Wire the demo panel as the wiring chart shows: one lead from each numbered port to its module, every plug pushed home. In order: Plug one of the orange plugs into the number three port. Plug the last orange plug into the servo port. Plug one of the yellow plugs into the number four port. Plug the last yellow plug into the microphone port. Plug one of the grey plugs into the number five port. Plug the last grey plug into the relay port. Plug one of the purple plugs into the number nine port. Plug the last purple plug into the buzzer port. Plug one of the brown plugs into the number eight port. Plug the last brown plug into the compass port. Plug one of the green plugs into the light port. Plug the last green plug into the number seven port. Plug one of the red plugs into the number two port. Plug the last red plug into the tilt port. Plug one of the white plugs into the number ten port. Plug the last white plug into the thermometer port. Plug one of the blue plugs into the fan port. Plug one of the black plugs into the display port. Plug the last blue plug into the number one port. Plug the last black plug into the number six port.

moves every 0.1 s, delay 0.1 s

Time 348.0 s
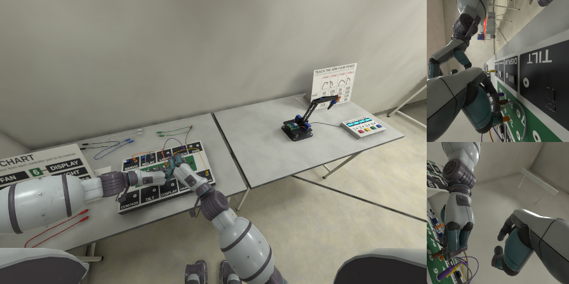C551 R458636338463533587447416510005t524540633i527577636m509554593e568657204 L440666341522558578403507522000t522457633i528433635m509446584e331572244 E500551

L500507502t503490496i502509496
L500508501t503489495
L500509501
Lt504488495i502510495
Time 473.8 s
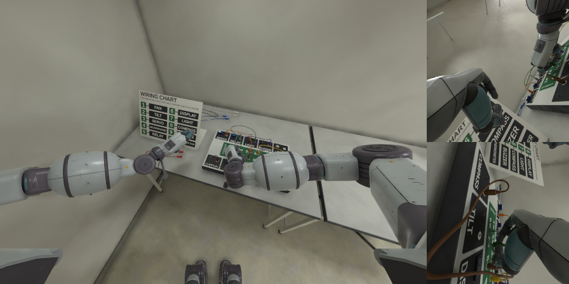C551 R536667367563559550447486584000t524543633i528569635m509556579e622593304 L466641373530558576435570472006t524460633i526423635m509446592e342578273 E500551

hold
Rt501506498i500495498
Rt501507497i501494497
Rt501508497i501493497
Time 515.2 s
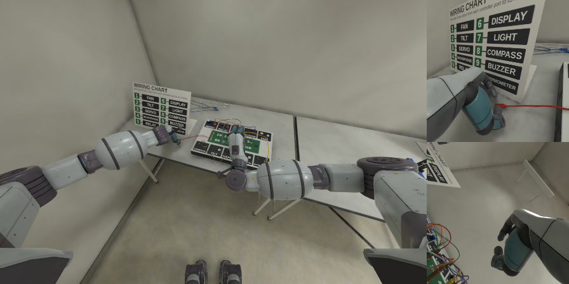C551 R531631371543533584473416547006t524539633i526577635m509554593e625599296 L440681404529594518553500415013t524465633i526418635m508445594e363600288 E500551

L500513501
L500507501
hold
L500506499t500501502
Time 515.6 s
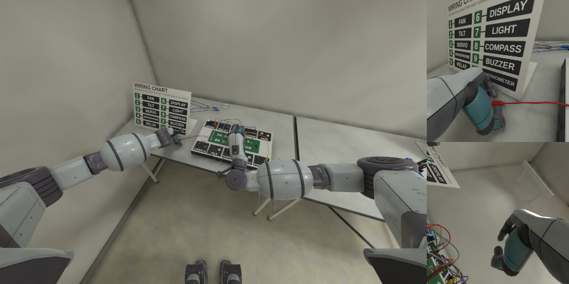C551 R532631371543533584473416547006t524539633i526577635m509554593e625599297 L440685406529594519554500416012t524465632i526418635m508445594e365602289 E500551

hold
Li500500501
Lt499502502
Lt499500502i500501501
L500505500t499497501i500504501
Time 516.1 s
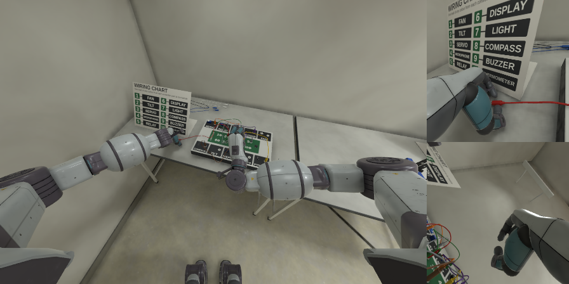C551 R531631371543533584473416547006t524539633i526577635m509554593e625599297 L440685405529594519554500416012t525464632i526419635m508445594e364601289 E500551

L500504500
Li500505501
L499502500t500498501i501505500
L499497500i501505500
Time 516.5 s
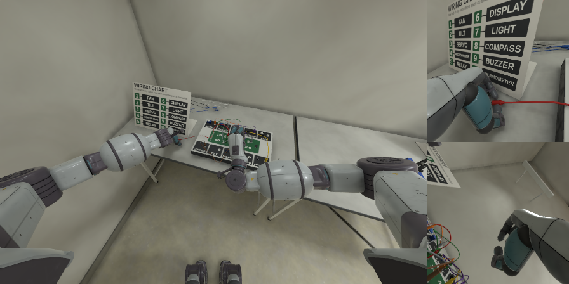C551 R531631371543533584473416547006t524539633i526577635m509554593e625599296 L440685405529594519554500416007t525462633i526424635m508445594e364601289 E500551

L499491498500499500500t500498501i501505500
L499487491501498500500t499497500i500505500
L500488481500498500500t499496500i500505500
L500495471500497500500t499495500i500505500e488497487
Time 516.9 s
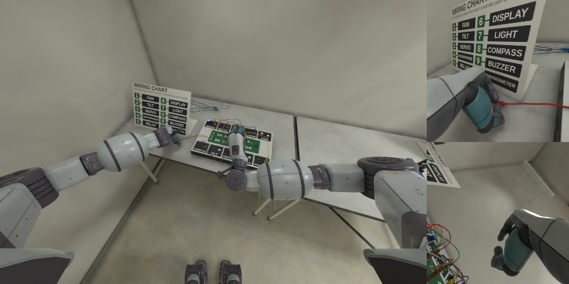C551 R532631371543533584473416547006t524539633i526577635m509554593e625599296 L440681402529594520555501417001t524459633i527430635m508445594e363601287 E500551

L499499467500496500500t500495500i500505500
L500504468500497500500t500495500i500503500
L500506474499497500500t500495500
L500511484t500495500
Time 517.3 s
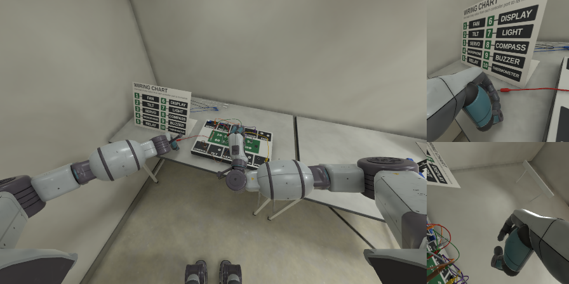C551 R532631371543533584473416547006t524539633i526577635m509554593e625599296 L440681390528594522559501419000t524453634i528434636m508445594e358600281 E500551

L500514493t500500499i500501499m501500499
L500511498500500500500t501498498i501503498m501500497
Lm500501496
Lm500501496
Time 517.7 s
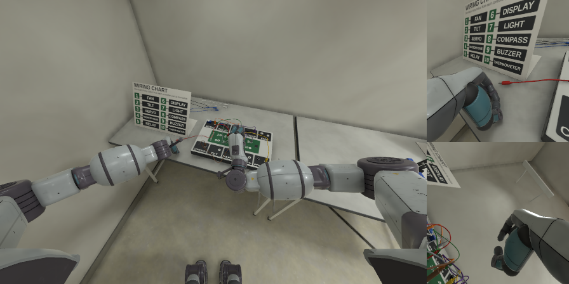C551 R532631371543533584473416547006t524539633i526577635m509554593e625599296 L439684387528594522560501420000t524452633i528435635m509445591e358602278 E500551

Lm500500496
hold
Lt500502500i499498500m500500499
Lt500507501i499491500m500500504
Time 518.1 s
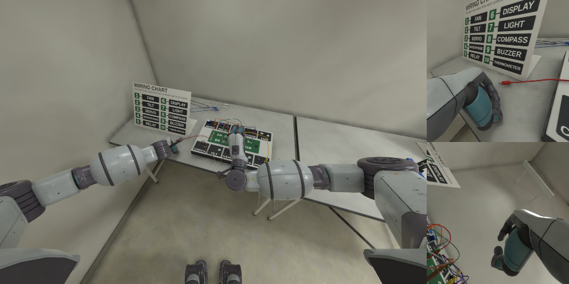C551 R532631371543533584473416547006t524539633i526577635m509554593e625599296 L439685387528594522560500420000t524451633i528435635m509446587e358602278 E500551

Lt500511502i498487500m500500506
Lt500511502i499489500m500501504
Lt500509501m500500502
Lt499507500
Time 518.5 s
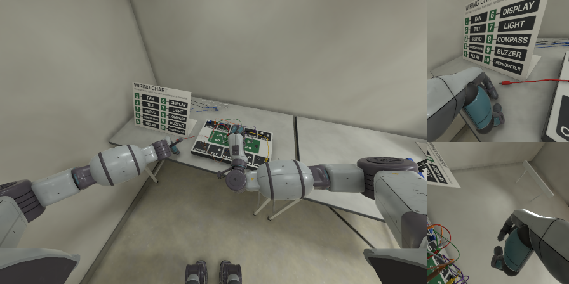C551 R532631371543533584473416547006t524539633i526577635m509554593e625599296 L439684387528594522560500420006t525461633i526422635m509446592e358602278 E500551

hold
hold
hold
L500499500
L500490500t499500500e498494503
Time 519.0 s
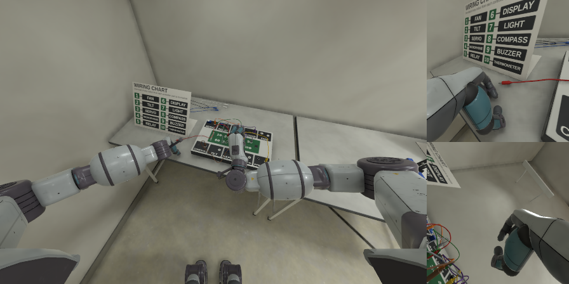C551 R531631371543533584473416547006t524539633i526577635m509554593e625599296 L439685387528594521560500420011t524465633i526421635m509446593e358602278 E500551

L500480500t500500501e495489503
L500472501t500498500e494487503
L500473500t500498500
L500475500
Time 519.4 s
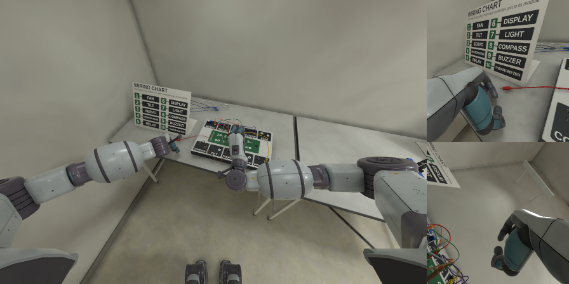C551 R532631371543533584473416547006t524539633i526577635m509554593e625599296 L440676387528594522560501420011t524465633i526421635m509446593e356599279 E500551

L500477500
L499484501
L500492500
hold
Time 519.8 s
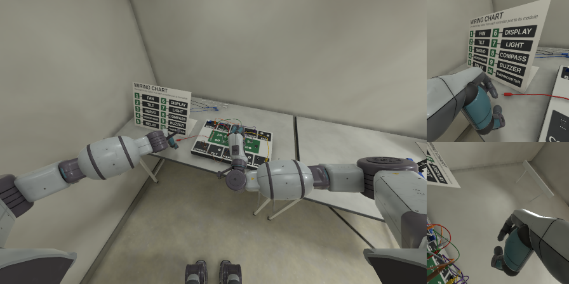C551 R532631371543533584473416547006t524539633i526577635m509554593e625599296 L439668387528594522560501420010t524464633i526421635m509446593e354596279 E500551

L500500500
hold
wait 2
L500480500e496490503
L500458500e492482504
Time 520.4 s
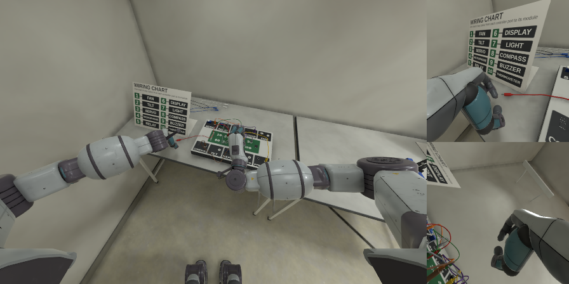C551 R532631371543533584473416547006t524539633i526577635m509554593e625599296 L439668387528594521560500420009t524464633i526421635m509446593e354596279 E500551

L500443501e490477505
L501446499e492479505
L500450501e494481505
L500458501e496484505
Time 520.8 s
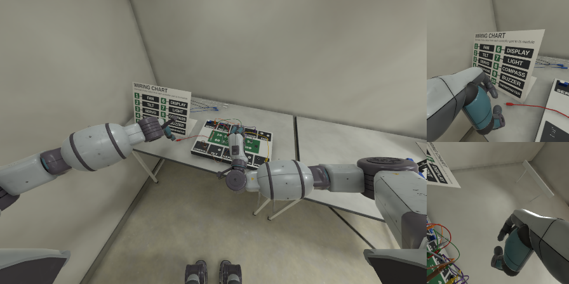C551 R532631371543533584473416547006t524539633i526577635m509554593e625599296 L439646387528594522560501420009t524463633i526421635m509446593e350588281 E500551

L500476500
L500491500
hold
hold
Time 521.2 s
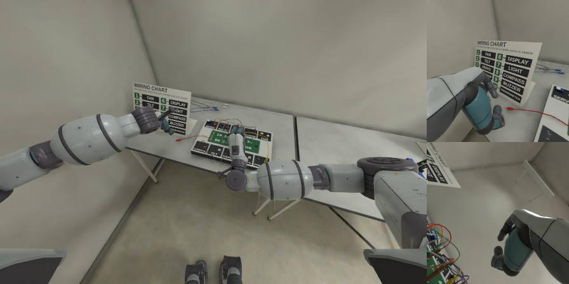C551 R531631371543533584473416547006t524539633i526577635m509554593e625599296 L439638387528594521560501420009t524463633i526421635m509446593e349583282 E500551

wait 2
B501501497
B503503488
B506507474
B510511460
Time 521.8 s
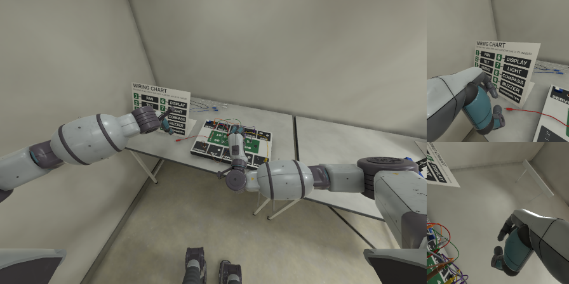C551 R531631371543533584473416547006t524539633i526577635m509554593e625599297 L439637387528594522560501420009t524463633i526421635m509446593e349583282 E500551

B513514448
B516516438
B518518429
B519519423
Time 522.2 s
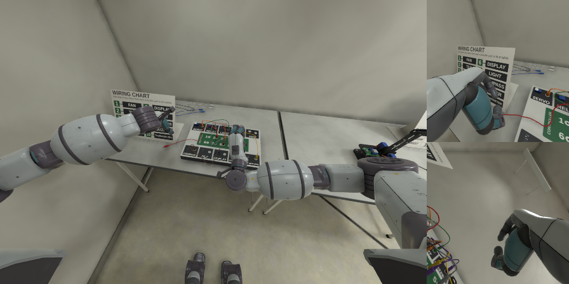C551 R532631371543533584473416547006t524539633i526577635m509554593e626599296 L440638387528594522560501420009t524463633i526421635m509446593e349583282 E500551

B520520420
B520520420
B520520423
B518519428
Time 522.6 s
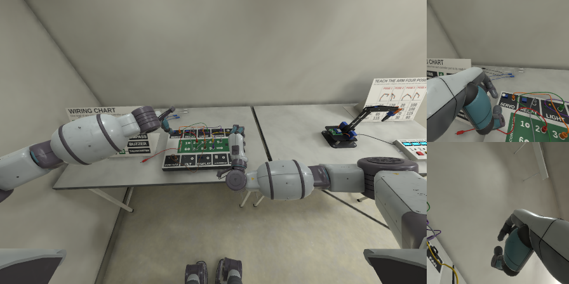C551 R532631371543533584473416547006t524539633i526577635m509554593e625599296 L439638387528594521560501420009t524463633i526421635m509446593e349583282 E500551

B516517435
B514514444
B511511455
B508508469
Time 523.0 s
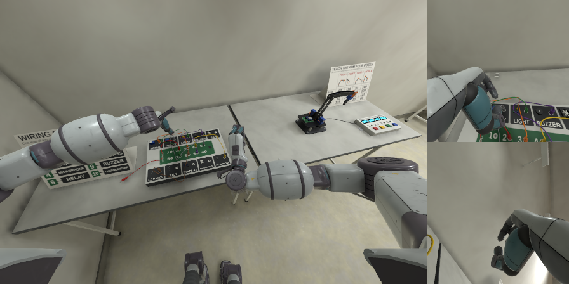C551 R532631371542533584473416547006t524539633i526577635m509554593e626599296 L440638387528594521560500420009t524463633i526421635m509446593e349583282 E500551

B504505483
hold
hold
hold
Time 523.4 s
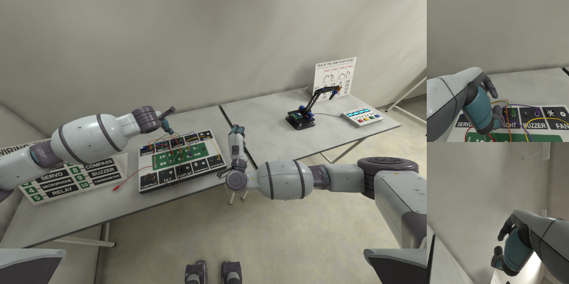C551 R532631371542533584473416547006t524539633i526577635m509554593e625599296 L440638387528594521560500420009t524463633i526421635m509446593e349583281 E500551

hold
hold
hold
hold
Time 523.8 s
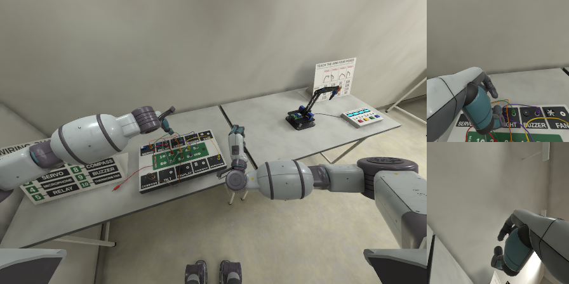C551 R531631371543533584473416547006t524539633i526577635m509554593e625599296 L439638387528594521560501420009t524463633i526421635m509446593e349583282 E500551

hold
L486500487499507501500
L472501476499515502500
L464500471499519502500
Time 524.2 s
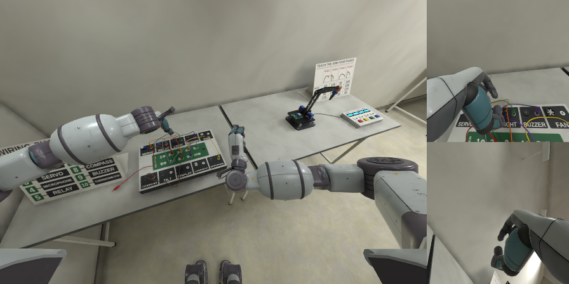C551 R531631371543533584473416547006t524539633i526577635m509554593e625599296 L438638385528594520557500418009t524463633i527421635m509446593e347582279 E500551

L467500472498520502500
L471500475498520502500
L475501478499521502500
L476501480499521502500
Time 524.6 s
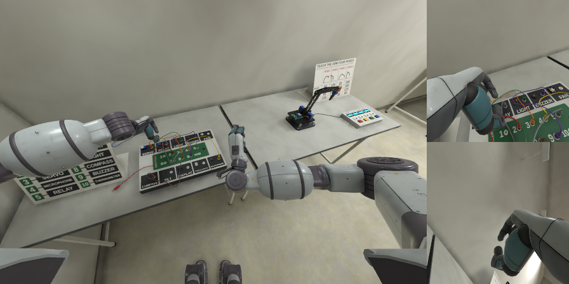C551 R532631371543533584473416547006t524539633i526577635m509554593e626599296 L425638374528595511533501406009t524463633i526421635m509446593e336570263 E500551

L476500480499520502500
L477500481499520502500
L478500481499520503500
L479500482500520503500
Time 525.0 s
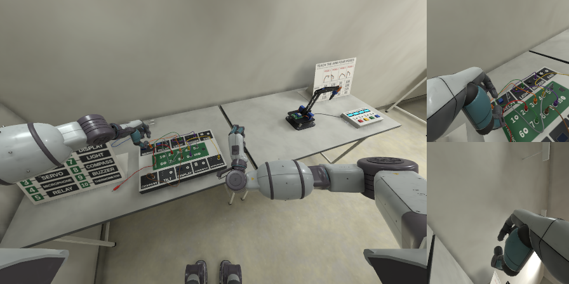C551 R532631371543533584473416547006t524539633i526577635m509554593e625599296 L415638365526597502505501400009t524463633i526421635m509446593e330560251 E500551

L480500483500520502500
L480501483500521502500
L480501483500521502500
L480501483500520503500
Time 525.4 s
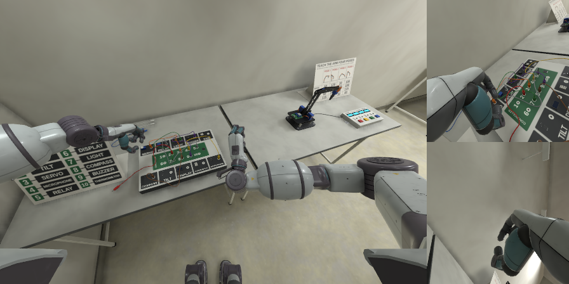C551 R532631371543533584473416547006t524539633i526577635m509554593e625599296 L407639358521598496477501403009t524463633i527421635m509446593e327553244 E500551

L481501483500520503500
L481501483501520502500
L482502483501521502500
L481502483501520502500
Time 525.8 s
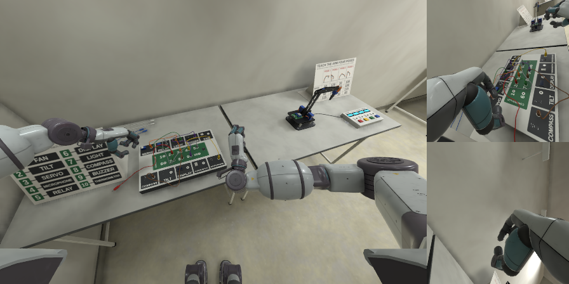C551 R532631371543533584473416547006t524539633i526577635m509554593e625599296 L399639351515599492450501413009t524463633i526421635m509446593e326549239 E500551

L482502483501520502500
L481502483501520502500
L481502482501521502500
L481503481501521502500
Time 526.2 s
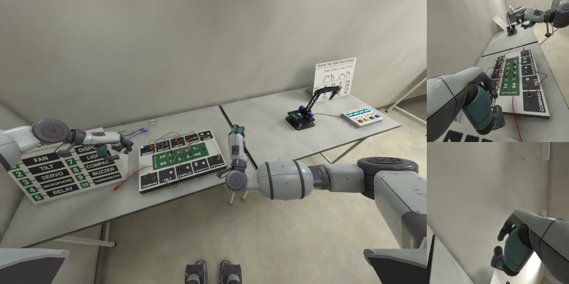C551 R532631371543533584473416547006t524539633i526577635m509554593e625599296 L391640344509599491428501430009t524463633i526421635m509446593e325546235 E500551

L480504481502520502500
L480505481502520501500
L479506481502520501500
L479508480502521501500
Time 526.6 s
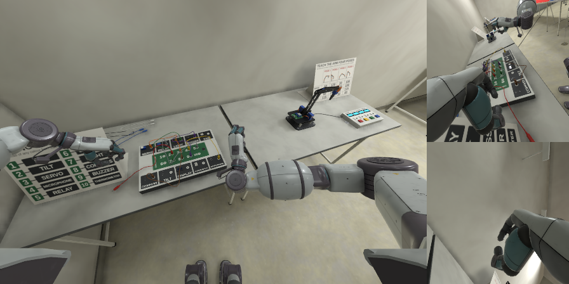C551 R532631371543533584473416547006t524539633i526577635m509554593e625599296 L383641337504600493411500454009t524463633i526421635m509446593e325544233 E500551

L478511480502521501500
L480517480501520501500
L481523481502520501500
L486532485502520501500
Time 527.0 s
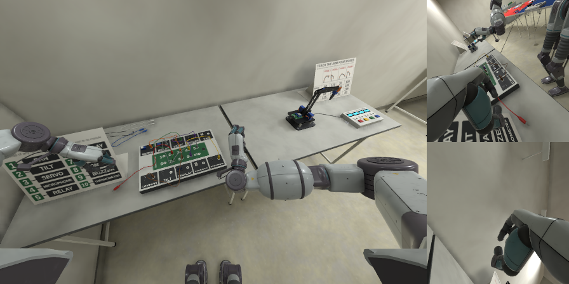C551 R532631371543533584473416547006t524539633i526577635m509554593e625599296 L374646329501600496402501481009t524463633i526421635m509446593e325544232 E500551

L491539491502520501500
L497542496501515500500
L499537499501509500500
L500524499500504501500
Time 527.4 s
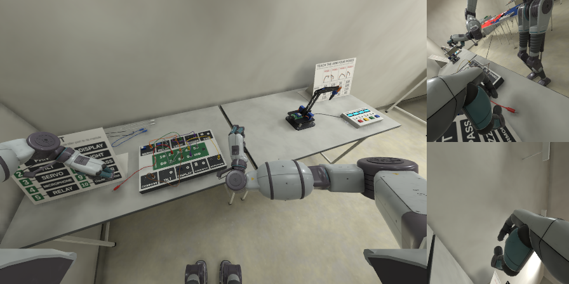C551 R532631371543533584473416547006t524539633i526577635m509554593e625599296 L370660325501600500400501507009t524463633i526421635m509446593e326550237 E500551

L500510499e501502506
L500502500
hold
hold
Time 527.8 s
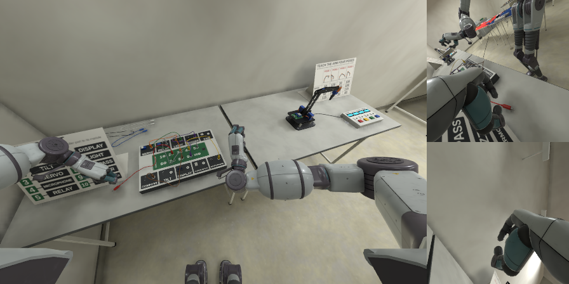C551 R532631371543533584473416547006t524539633i526577635m509554593e625599296 L370667325500600500401500510009t524463633i526421635m509446593e326553240 E500551

L500501500
hold
hold
hold
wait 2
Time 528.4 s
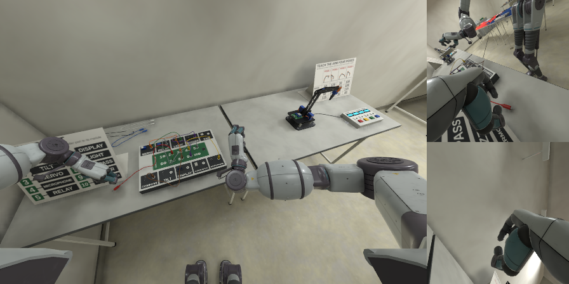C551 R531631371543533584473416547006t524539633i526577635m509554593e625599296 L370667325500600500401500510009t524463633i526421635m509446593e326553240 E500551

L501499500
hold
hold
hold
L505517501t500502500i499497500
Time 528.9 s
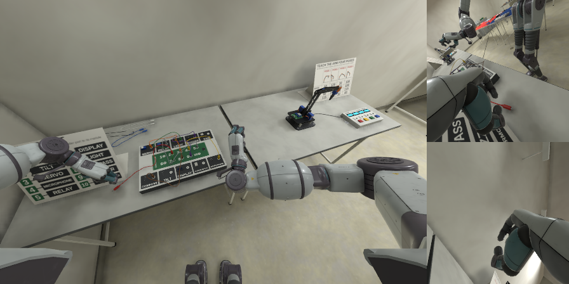C551 R532631371543533584473416547006t524539633i526577635m509554593e625599296 L370667325500600500401500510009t524463633i526421635m509446593e326553240 E500551

L510534502t500503500i499496500
L511540501
L506533502501501500500
L502524501
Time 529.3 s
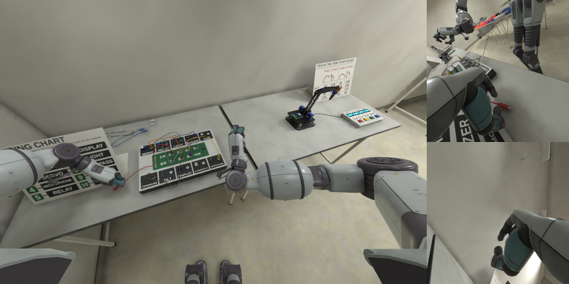C551 R532631371543533584473416547006t524539633i526577635m509554593e625599296 L373679325500600499401500510014t524466633i526417635m509446593e328559244 E500551

L501517499
L501509499
L501505500
hold
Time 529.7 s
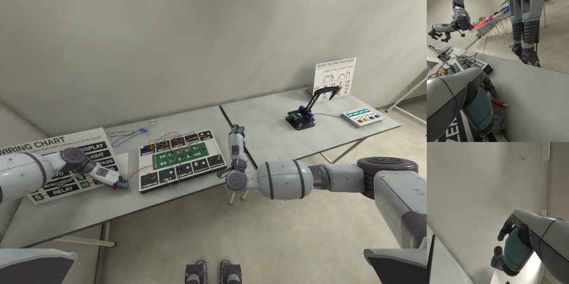C551 R532631371543533584473416547006t524539633i526577635m509554593e625599296 L374685325500600500401500511014t524466633i526418634m509446593e329563247 E500551

hold
Li500498502
Lt501500500
hold
L499502500i499498502
Lt500499500i499500502
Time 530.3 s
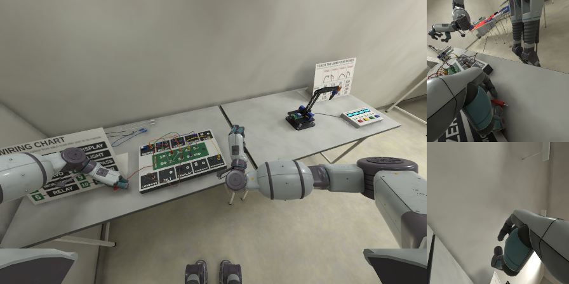C551 R531631371543533584473416547006t524539633i526577635m509554593e625599296 L374685325500600500401500511014t524466633i526418634m509446593e329563247 E500551

Lt500495500i500503501
Li500504501
Li500504501
Li500504501
